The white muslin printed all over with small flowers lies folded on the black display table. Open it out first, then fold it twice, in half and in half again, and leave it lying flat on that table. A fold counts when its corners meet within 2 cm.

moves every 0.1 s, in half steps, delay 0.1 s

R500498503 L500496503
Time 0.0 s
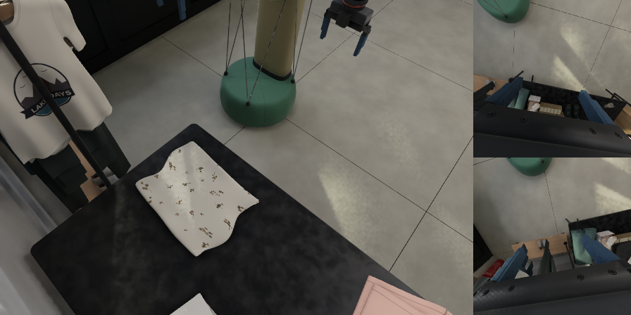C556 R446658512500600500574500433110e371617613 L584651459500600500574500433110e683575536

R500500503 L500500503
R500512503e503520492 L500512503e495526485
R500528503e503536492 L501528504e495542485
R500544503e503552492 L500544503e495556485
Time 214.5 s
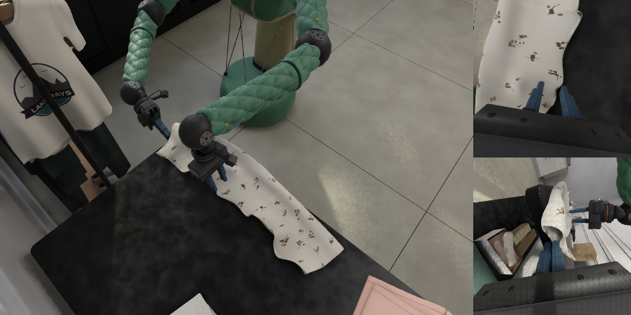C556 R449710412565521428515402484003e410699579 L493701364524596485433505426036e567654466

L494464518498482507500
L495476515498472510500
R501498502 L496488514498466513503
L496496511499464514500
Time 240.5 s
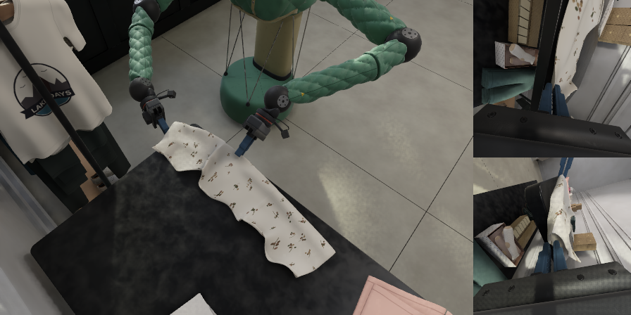C556 R449711413554522419513403482003e404697583 L506706392444553437464415460004e649666486

R501486502
hold
hold
R503494503
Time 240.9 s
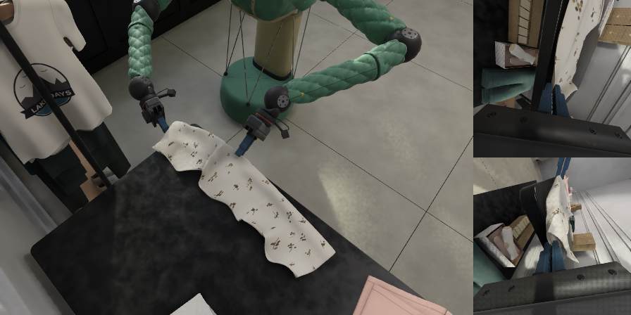C556 R449710412554523419513403481003e404697583 L506706392444553437464415460004e649666486

hold
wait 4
R500494503499504498500 L497494497
R500494503499508498500 L495492491
R498494501500512500500 L491490484
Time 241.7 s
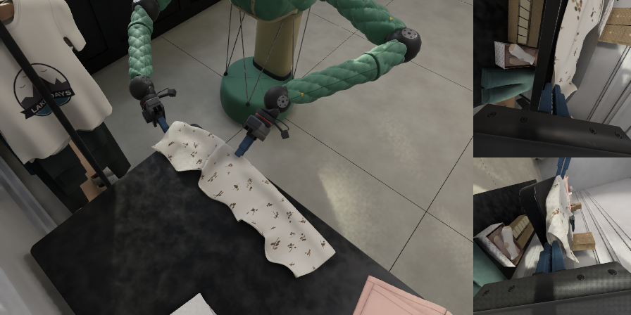C556 R449710412552522418512403481003e403696584 L506706391444553437464415460004e648666486

R498494501500514500500 L490490479
R497494500500516500500 L489490475
R497494500500518500500 L489492472
R500492500500518500500 L488496474
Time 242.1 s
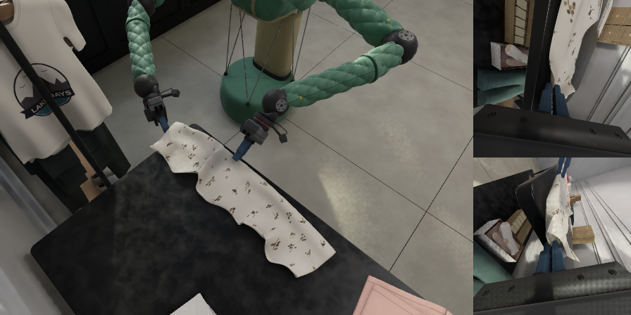C556 R449710412543523413510403480003e399688584 L504705385444554437464416460004e645667484

R500492503500518500500 L488500474
R501492502499514498500 L490500479
R501492502498510501500 L493500485
R501492502500506500500 L496498493
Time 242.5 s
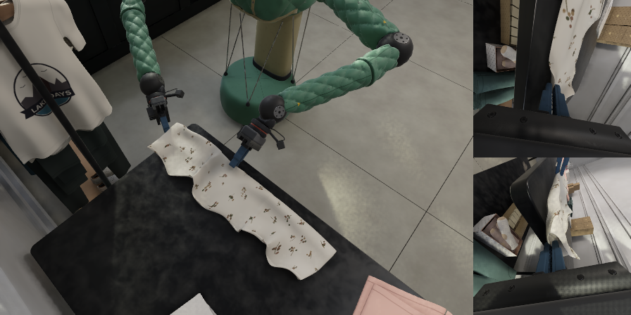C556 R448710412535522409508402479003e397671583 L502706380444553437464415460004e641668482

L499496498
hold
R505492503
hold
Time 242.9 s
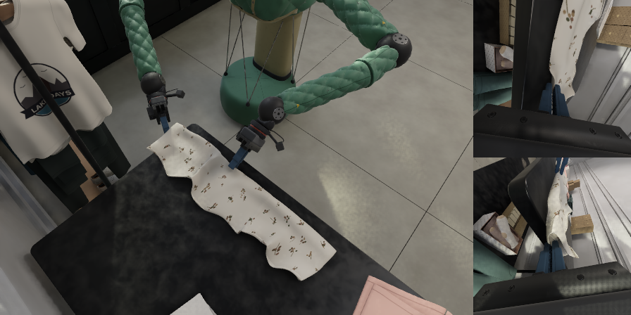C556 R448710412534523409508403479003e397667582 L501706380444553437464415460004e640668481

hold
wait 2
L498492501498500501512
L497488500500500500522
L498484501503500497500
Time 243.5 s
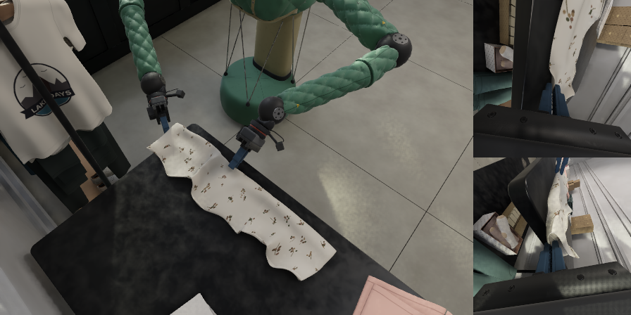C556 R448710412533523409508403479003e397666582 L501706380443553437464415461004e640668481

L501482504506500495530
L508484512512500490500
L514482517517500483510
L514472519521500479500
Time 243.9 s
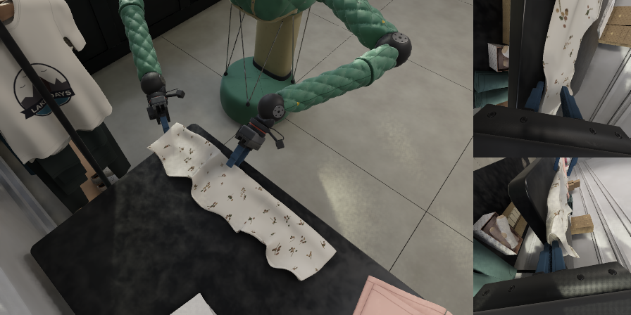C556 R448710412534523409508403479003e397666582 L502703380446560440460420455043e639665481

L511466522524500479500
L499438527517500486500
L488418532509496495500
L485436529508486501500e471482485
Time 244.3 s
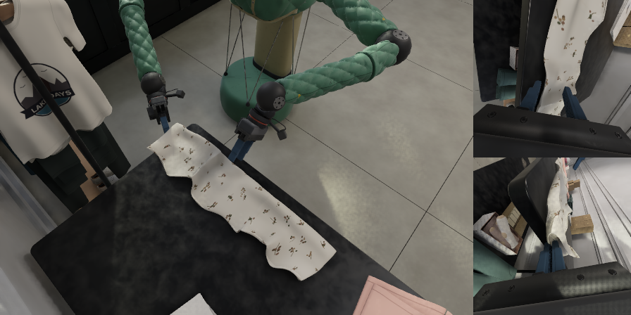C556 R448710412534523409508403479003e397666582 L503695385454573449451432446044e637662479

L487474519514474501505e460492482
L486496512518466500500e452496478
L482500513518464500500e445500476
L479498513517466501500
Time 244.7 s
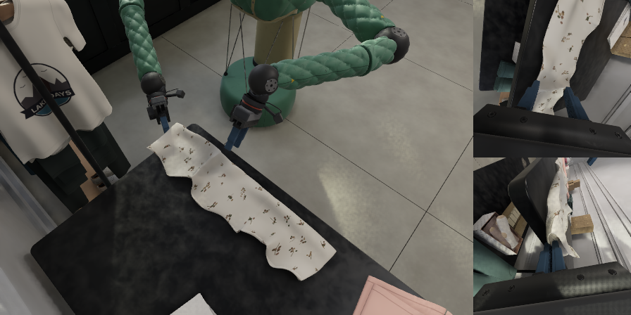C556 R448710412533523409508403479003e397667582 L500690388463578449463438431049e631659476

L478498514517466501504
L473498515518466503500
L471500515520466501500
L471500515518466500500
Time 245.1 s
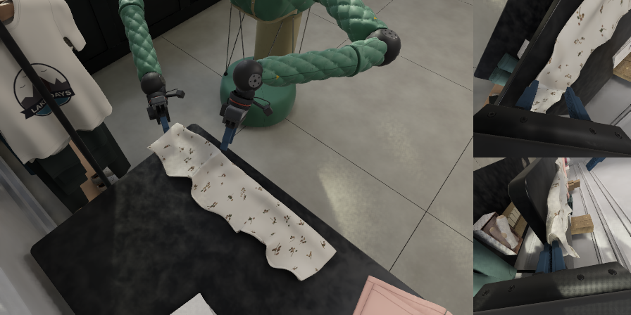C556 R448710412533523409508403479003e397666582 L496690390474584452483447417053e621659473

L468498515517466501504
L468498515517466501500
L466498516518464503500
L466498516518464500500
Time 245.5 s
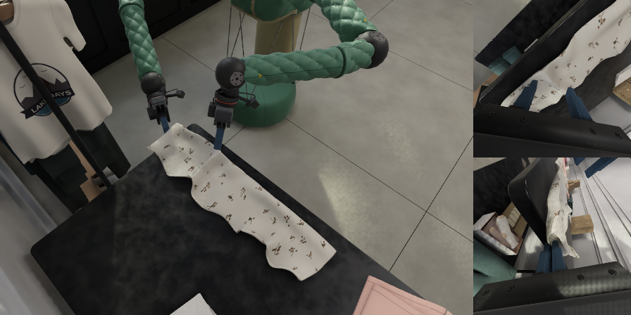C556 R448710412534523409508403479003e397666582 L489691393484590458504459409057e610659469

L466498516518466500504
L466500516517466501500
L468500515518466503500e429502488
L468500515518466503500e430498489
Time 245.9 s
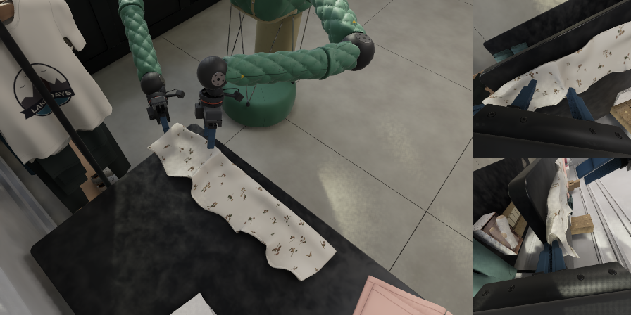C556 R448710412534523409508403479003e397666582 L482692395493594467528471409061e599658467

L469498513518466503504
L471500515517466501500
L475500514518466500500
L478500514518466500500
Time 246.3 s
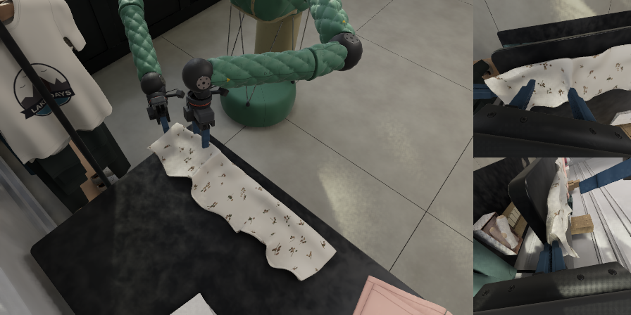C556 R448710412534523409508403479003e397666582 L476693398498598479550483415065e588658466

L481502511518466503504
L485502510518466503500
L488502510517466501500
L492506509516470500500
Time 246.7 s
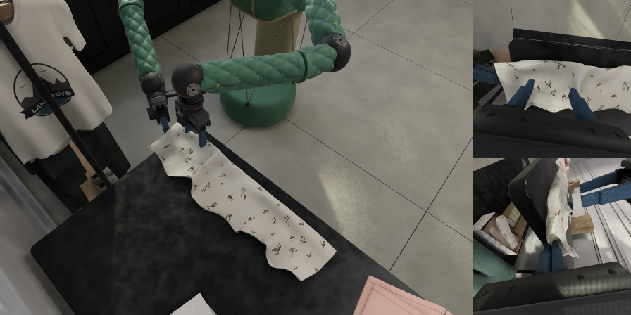C556 R448710412534523409508403479003e397666582 L472694399500600492569494428069e581659465

L498516510513476502500
L501528510507486502500
L505534509503494500500e491520502
L504524507
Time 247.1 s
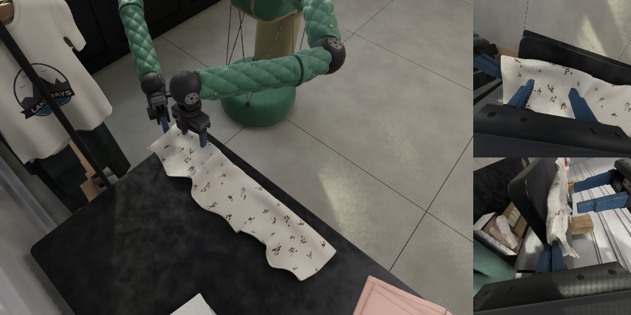C556 R448710412534523409508403479003e397666582 L472699401500600500579500439069e580662466

hold
hold
hold
L501506504
